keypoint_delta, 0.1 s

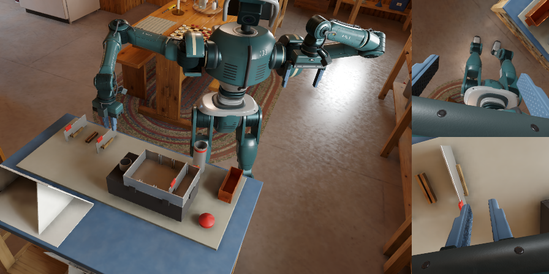R -313 859 1023, 0 100 0, 93 0 -37, 24. L 396 582 1008, 0 100 0, -99 0 -14, 110. Base. Camera 1000, 6 65 76, 100 -9 0

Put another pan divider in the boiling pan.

R475527525499499501499500501 L500500500 B500500500
